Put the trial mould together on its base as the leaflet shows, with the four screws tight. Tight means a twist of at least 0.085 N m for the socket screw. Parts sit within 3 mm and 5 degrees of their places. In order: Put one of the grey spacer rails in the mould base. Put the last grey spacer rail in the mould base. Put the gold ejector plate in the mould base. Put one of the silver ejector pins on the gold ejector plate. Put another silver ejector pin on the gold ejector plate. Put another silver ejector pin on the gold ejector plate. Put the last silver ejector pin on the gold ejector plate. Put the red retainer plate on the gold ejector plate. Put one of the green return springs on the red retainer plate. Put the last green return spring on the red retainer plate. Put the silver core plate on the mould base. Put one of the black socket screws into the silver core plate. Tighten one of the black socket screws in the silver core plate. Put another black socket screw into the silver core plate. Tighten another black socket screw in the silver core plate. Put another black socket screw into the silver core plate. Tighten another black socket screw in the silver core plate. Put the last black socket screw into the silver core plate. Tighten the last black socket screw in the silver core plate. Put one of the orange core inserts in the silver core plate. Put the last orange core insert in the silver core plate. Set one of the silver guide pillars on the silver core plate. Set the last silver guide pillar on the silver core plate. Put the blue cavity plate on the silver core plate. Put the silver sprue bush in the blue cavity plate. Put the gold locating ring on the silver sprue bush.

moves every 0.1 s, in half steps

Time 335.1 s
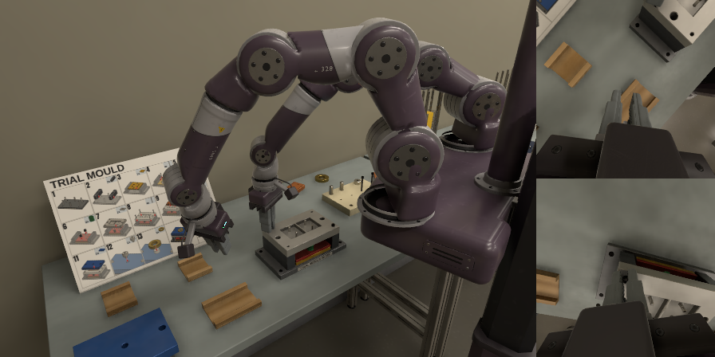C526 R494641456501600500558499581009e544535455 L468627418518591537590500456014e501520392

R502498498498600502500
R504498499500602500500
R504498499500596500500
R504498499500570500500
R502498500500544500500
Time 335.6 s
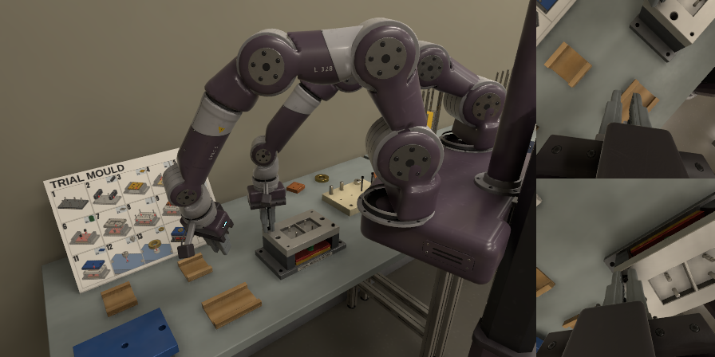C526 R494641456500600500598500521009e544535455 L468627418518591537590500456014e501520392

R502498500500524500500
R504498501500514502500
R504498501500510502500
R504498501500510500500
R504498501500508498500
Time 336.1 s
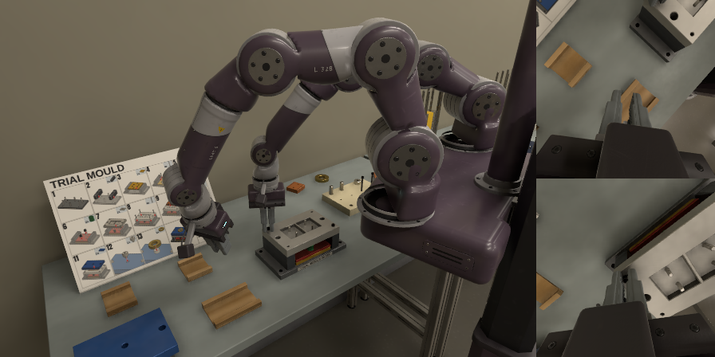C526 R494641456500600500600500506008e544535456 L468627418518591537590500456014e501520392

R504498501500508500500
hold
hold
R504498501500544500500
R504498501500586500500
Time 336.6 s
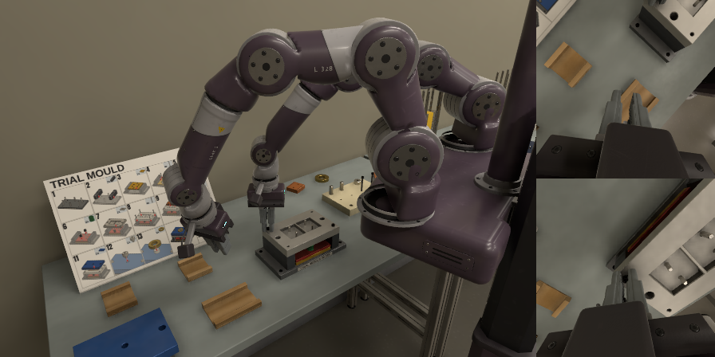C526 R494641456500600500600500492009e544535456 L468627418518591537590500456014e501520392

R504498501500602500500
R504498501500602500500
R504498501500604500500
R502498498500598500500
R502498498500572500500
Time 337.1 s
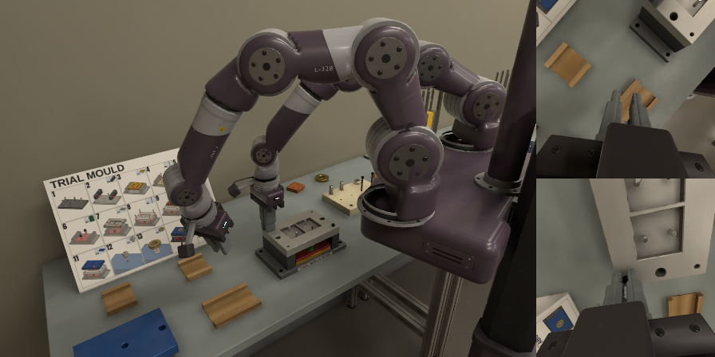C526 R494641456500600500548500412009e544535456 L468627418518591537590500456014e501520392

R502498498500544500500
R502498500500526500500
R504498501500516500500
R504498501500510500500
R504498501500510500500
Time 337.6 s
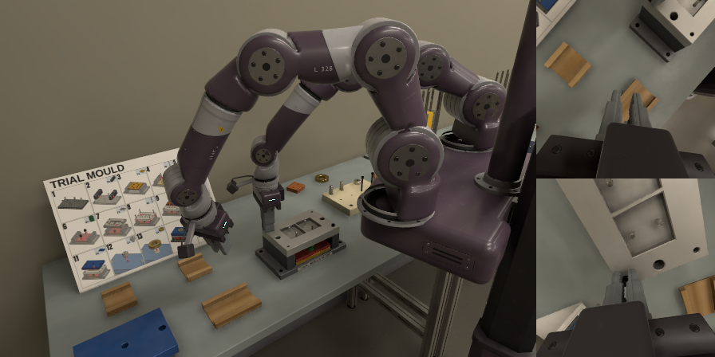C526 R494641456500600500531500405009e544535456 L468627418518591537590500456014e501520392

R504498501500510500500
R502498500500508500500
hold
hold
R502498500500502500515
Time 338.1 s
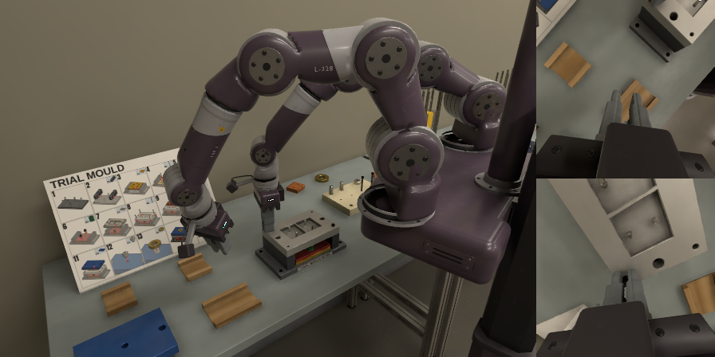C526 R494641456500600500526500403009e544535456 L468627418518591537590500456014e501520392

R502498500500502500506
hold
hold
R504498499500492502500
R504498499500454502500
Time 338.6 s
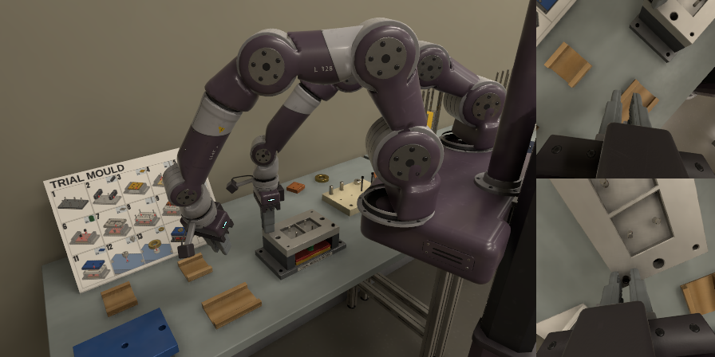C526 R494641456500600500531500405015e544535456 L468627418518591537590500456014e501520392

R502498500500416500500
R502498500500396500500
R502498500500392500500
R504498499500390500500
R504498499500390500500
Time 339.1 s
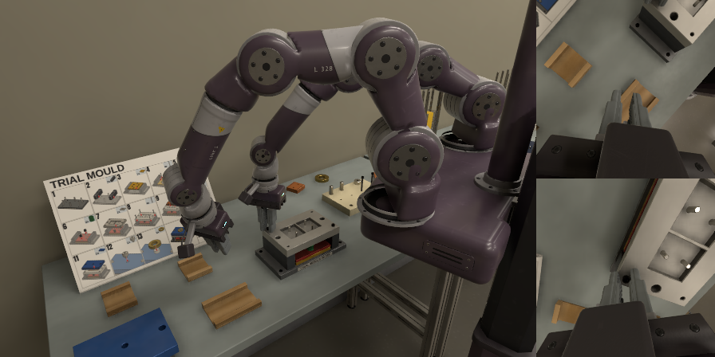C526 R494641456500600500596500471015e544535455 L468627418518591537590500456014e501520392

R504498501500390500500
R502498500500392500500
R502498500500392500500
R502498500498392500500
R504498501498390500500
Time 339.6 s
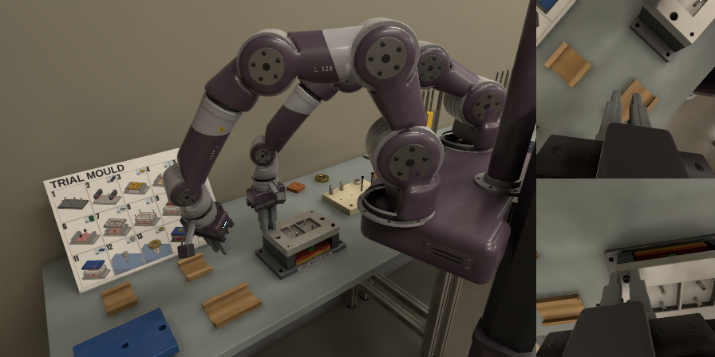C526 R494641456500600500577500564015e544535455 L468627418518591537590500456014e501520392

R504498501500392502500
R504498501500390502500
R504498499500390500500
R502498500500390500500
R502500500500390500500
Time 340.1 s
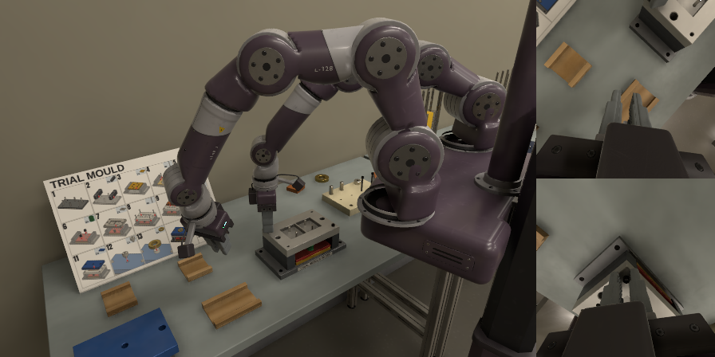C526 R494641456500600499487501599015e544535456 L468627418518591537590500456014e501520392

R504500501500390500500
R504498501500392500500
R502498500500392502500
R500498500500398502500
R502498500502434500500
